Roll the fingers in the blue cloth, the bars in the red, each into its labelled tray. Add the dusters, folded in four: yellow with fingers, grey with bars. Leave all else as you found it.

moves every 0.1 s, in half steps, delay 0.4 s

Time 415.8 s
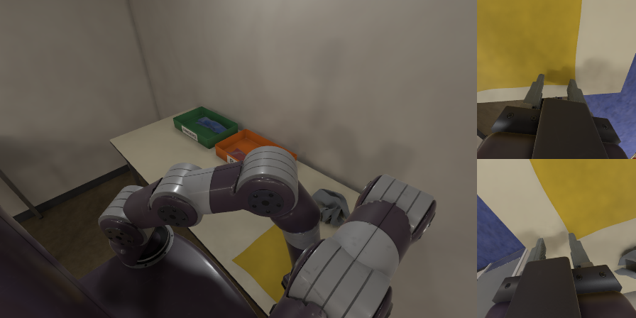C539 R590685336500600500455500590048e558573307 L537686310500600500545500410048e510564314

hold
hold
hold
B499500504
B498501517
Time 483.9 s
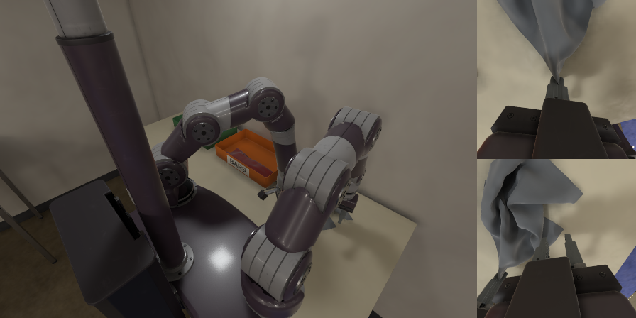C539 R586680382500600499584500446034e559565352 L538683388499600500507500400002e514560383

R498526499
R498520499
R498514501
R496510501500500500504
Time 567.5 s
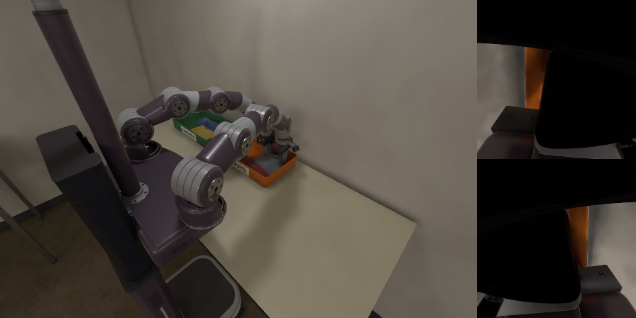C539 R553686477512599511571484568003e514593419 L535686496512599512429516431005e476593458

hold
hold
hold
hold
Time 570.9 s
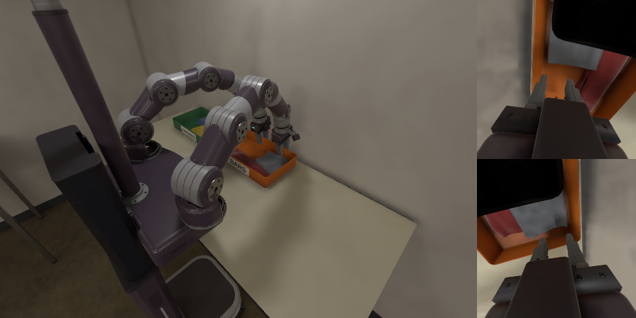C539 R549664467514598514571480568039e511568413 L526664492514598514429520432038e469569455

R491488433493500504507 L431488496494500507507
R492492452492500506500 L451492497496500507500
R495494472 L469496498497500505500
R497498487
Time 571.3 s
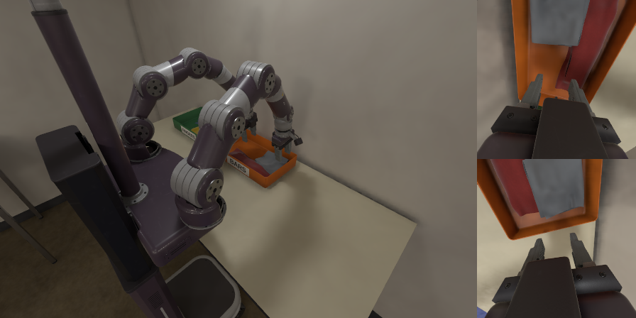C539 R546658448510599511571485569053e511553402 L506658491511599509429514431053e457555454

hold
hold
hold
hold
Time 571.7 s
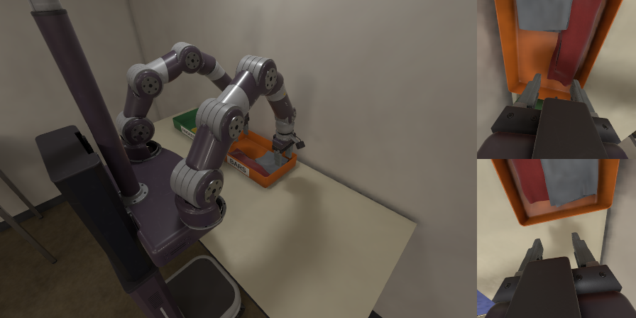C539 R545657442507599508572489569060e511551399 L499657490508599507428511431060e454553455

L498518501497500503483
L497538503494500507467
L499546504494500507500
L499544502494500507483
L498540499495500505500
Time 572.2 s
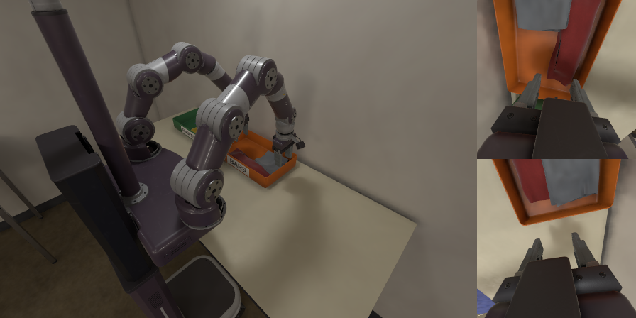C539 R545657441507599507572490569060e511550399 L499657490507599507428510431059e454553455

L498538499495500505500
L498538499
L501540498500500500497
L501540498
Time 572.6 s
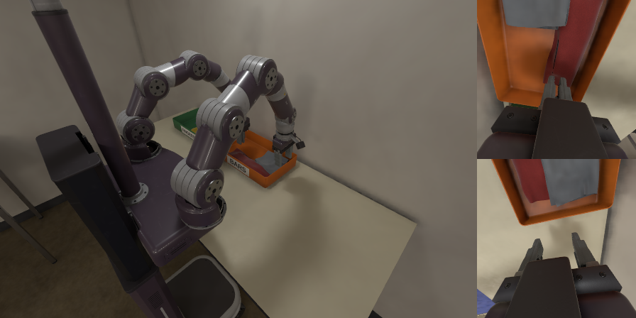C539 R545657442507599507572490569060e511550399 L499667491502600502428502431010e458560459

L501538498500500500495
L499530498
L499520498
L498508499
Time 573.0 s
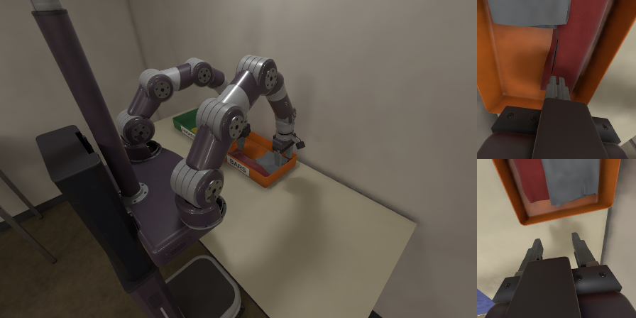C539 R545657442507599507572490569060e511550399 L499677491500600500428500431004e462569462

L499502498
hold
hold
hold
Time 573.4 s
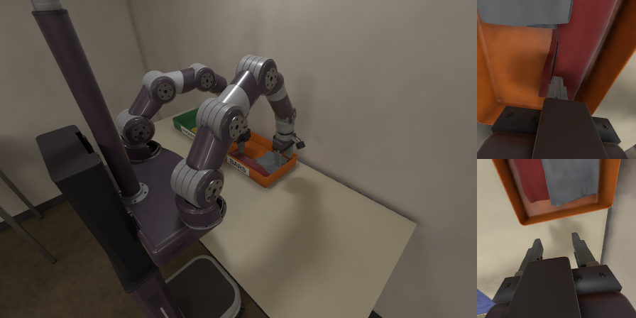C539 R545657442507599507572490569060e511550399 L499682491500600499428499431000e463572463

L500506500
L499512502
L499510502
L498504499
L499502498
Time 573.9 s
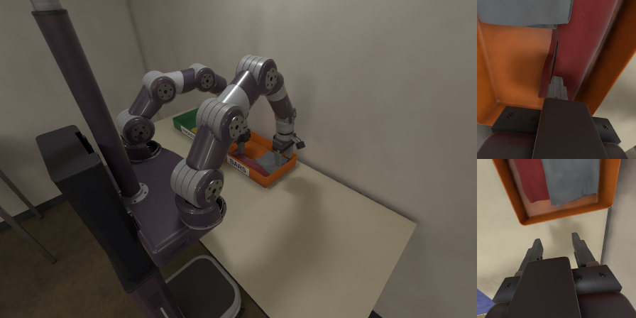C539 R545657442507599507572490569060e511550399 L499682491500600500428500431000e463572463

L497500497
hold
hold
hold
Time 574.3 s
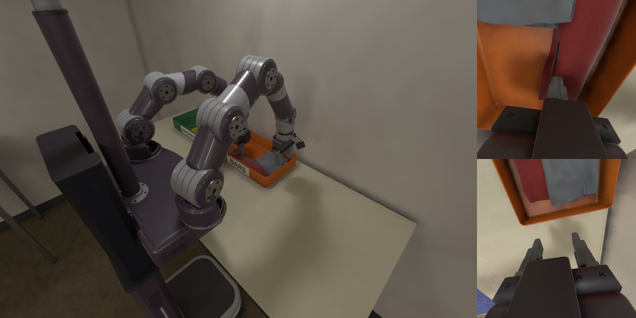C539 R545657442507599507572490569060e511550399 L499684492500600499428500431000e463574463

L495500495
L492500492
L493500494
L495502497
L497502497
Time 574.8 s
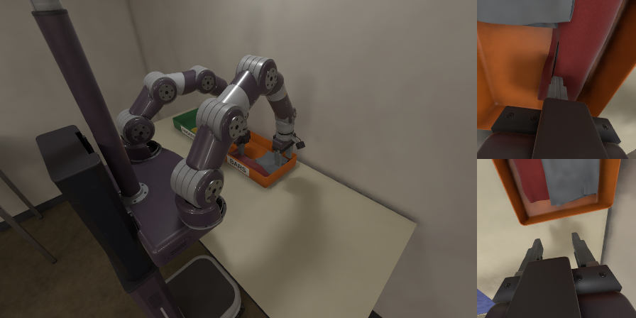C539 R545657442507599507572490569060e511550399 L499685492500600500428500431000e463574463

hold
L499502498
hold
hold
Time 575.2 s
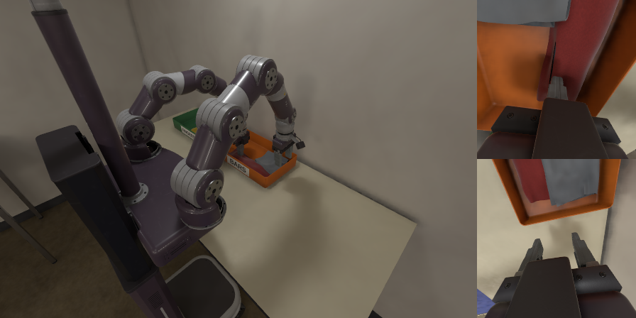C539 R545657441507599507572490569060e511550399 L498685491500600500428500431000e463574463

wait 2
L497502497
L495502495
L493502494
L494504492
L492504492
L490504491
L490504491
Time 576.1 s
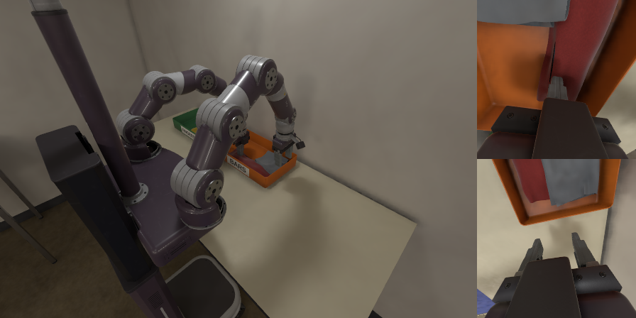C539 R545657442507599507572490569060e511550399 L498685490500600500428500431000e463574463

L491504494
L493502494
L495500497
L497494497
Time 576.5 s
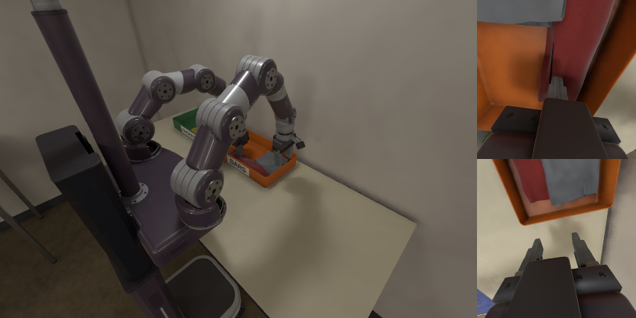C539 R545657441507599507572490569060e511550399 L497685489500600500428500431000e462573462

L497488497
L497480497502500501514
L495470495
L494458492500500500513
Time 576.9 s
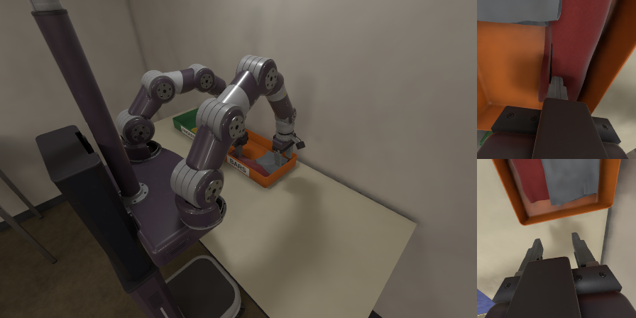C539 R545657441507599507572490569060e511550399 L496685489500600500428500431000e462573462

L491448487
L488442484500500500513
L485450486
L488462491
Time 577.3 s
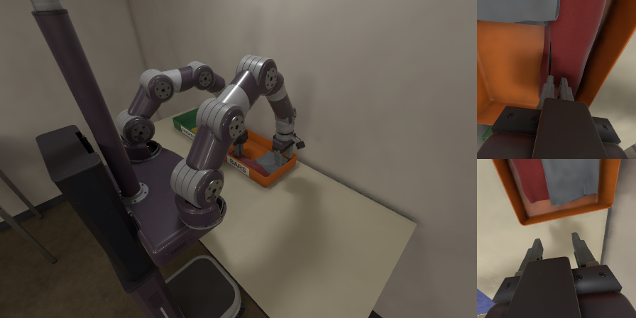C539 R545657442507599507572490569060e511550399 L496681488500600500428500431014e461569461

L493480496
hold
hold
hold
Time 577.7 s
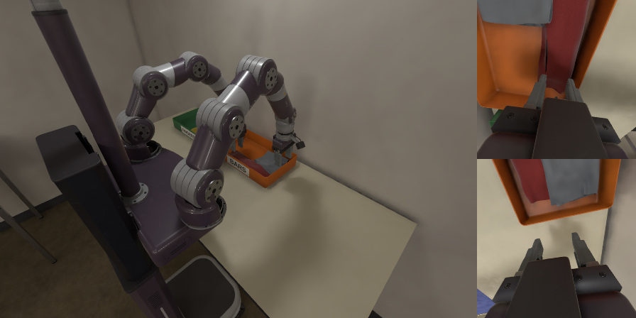C539 R545657441507599507572490569060e511550399 L494671486500600501428500431040e458560458

hold
R486492469497500503512 L481478493500500500518
R472486443495500505523 L462460486500500500536
R463486428494500507500 L454452479
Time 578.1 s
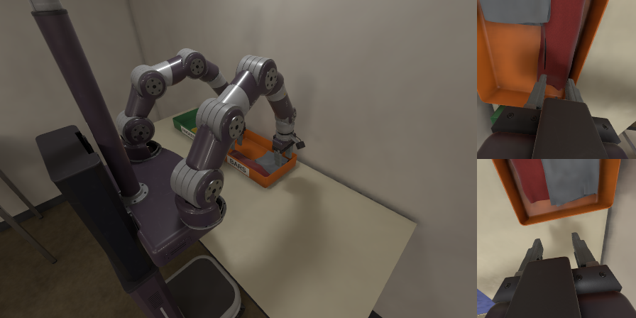C539 R545657442507599507572490569060e511550399 L493668486500600500428500431040e457558457

R464488426494500507511 L450454476500500500518
R466488427492500506500 L452454479
R470488434492502506500 L455458482
R480492457 L470474488
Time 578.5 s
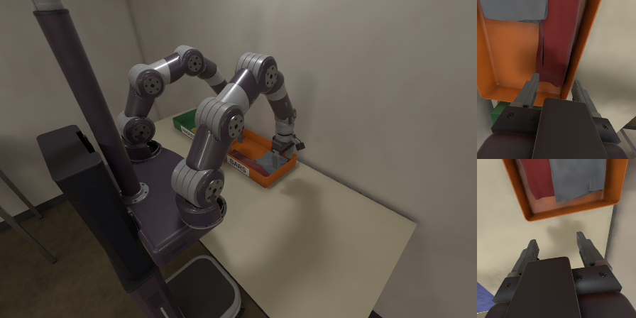C539 R543656436505600505572492569083e510547396 L490665485500600500428500431076e454554456

R492496483497500503500
hold
hold
hold
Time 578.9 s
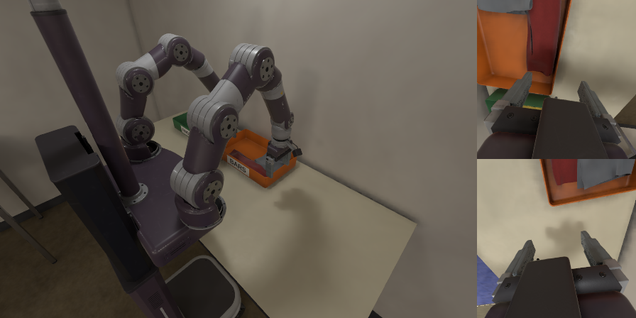C539 R535654420501600501572499569094e507541389 L479654480501600501428501431094e444544450

hold
L497496497
hold
hold
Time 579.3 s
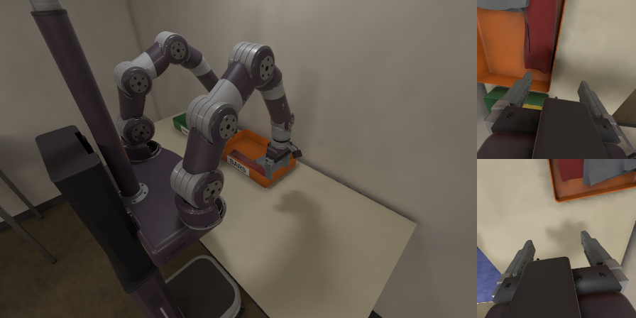C539 R535654420500600500572500569094e507541389 L479654480500600500428500431094e444544450

hold
B497500500
B487500501
B472500501
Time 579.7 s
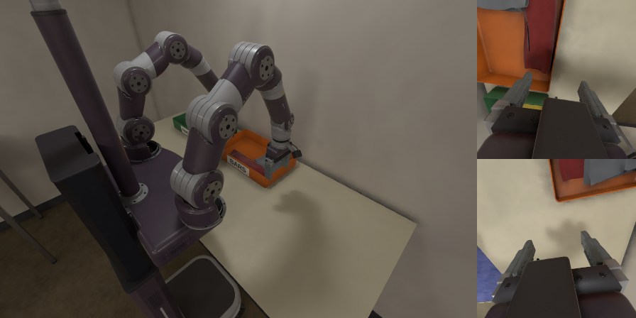C539 R535654420500600500572500569094e507541389 L478654479500600500428500431094e444543450

B458499502
B447499503
B440499503
B438500503
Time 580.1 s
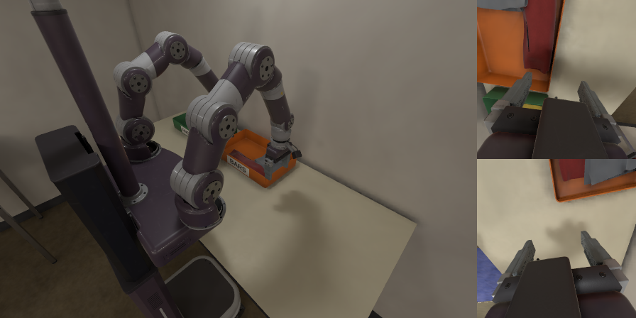C539 R534654419499600499572501569094e505541387 L478655479500600500428500431094e442543449

B441499503
B447499503
B455499502
B468500502
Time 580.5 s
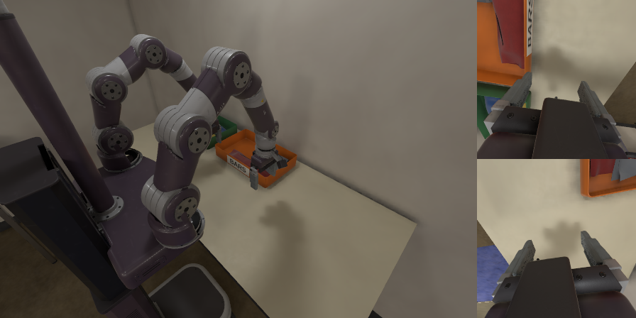C539 R515653402500600500572500570094e485540369 L458654461500600500428500430094e422543430

B482500501
R501502502500500500500
hold
R505502505
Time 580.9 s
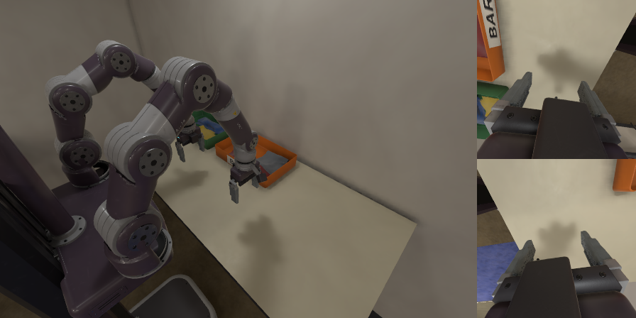C539 R502653390500600500571500570094e475541359 L444654448500600500429500430094e411544419

hold
hold
hold
R499498498
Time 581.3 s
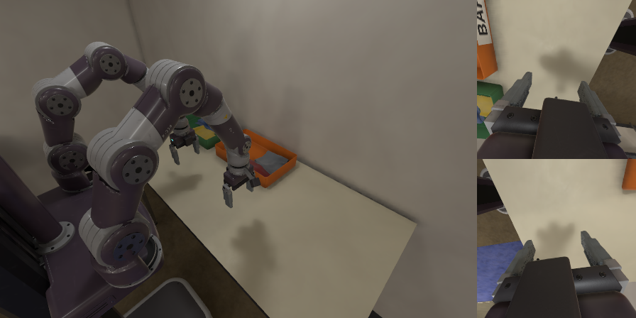C539 R498654387500600500571500570094e471541355 L441654446500600500429500429094e407544416

hold
hold
hold
hold
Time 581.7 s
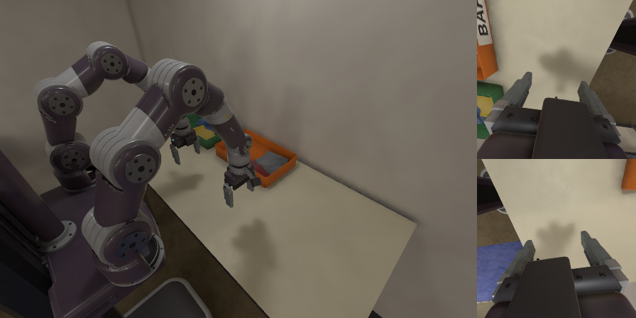C539 R498654387500600500571500570094e471541355 L441654446500600500429500429094e407543416

hold
hold
hold
hold
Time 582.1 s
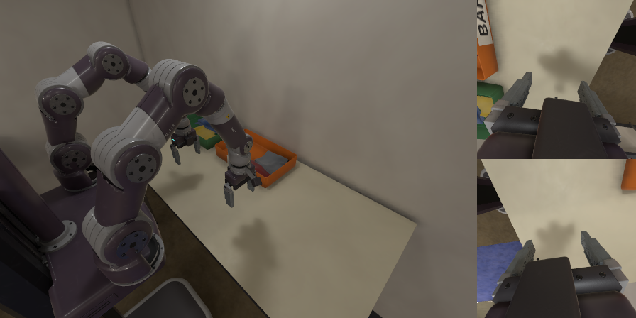C539 R499654387500600500571500570094e471541355 L441654446500600500429500429094e407543416

hold
hold
hold
hold
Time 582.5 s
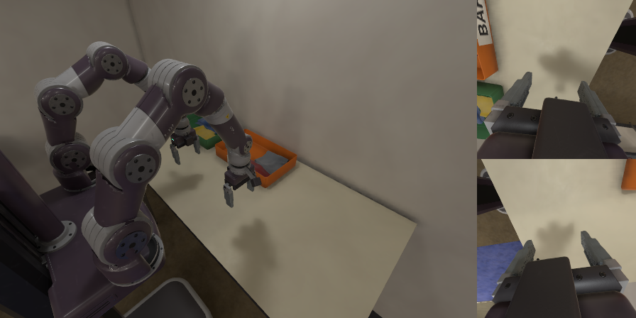C539 R499654387500600500571500570094e471541355 L441654446500600500429500429094e407543416

hold
hold
hold
hold
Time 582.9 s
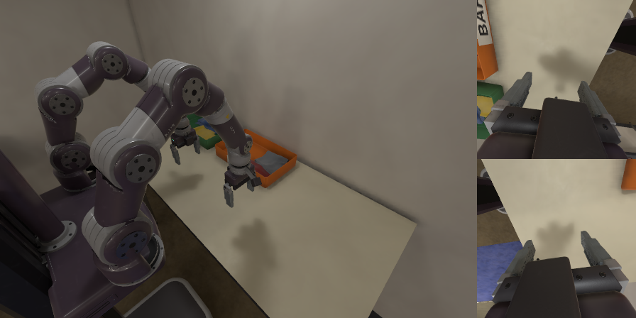C539 R499654387500600500571500570094e471541355 L441654446500600500429500429094e407543416

hold
hold
hold
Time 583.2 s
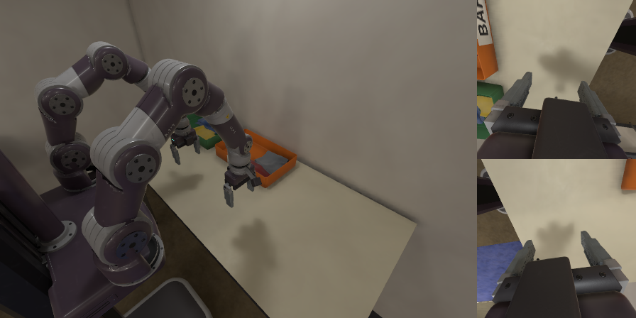C539 R499654387500600500571500570094e471541355 L441654446500600500429500429094e407543416

hold
hold
hold
hold
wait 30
done
